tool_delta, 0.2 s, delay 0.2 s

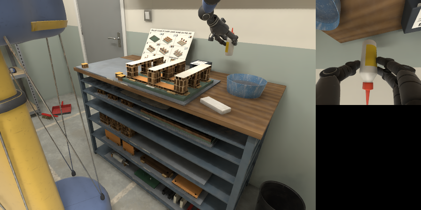R 428 151 1103, 71 59 38, -46 -2 89, 38, tips 0 -31 176, 15 30 178, -15 29 178. Base. Camera 1267, 0 46 89, 100 -1 0

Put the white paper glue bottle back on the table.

R470433578551499536485t500516495i500487497m500487497 B500500500
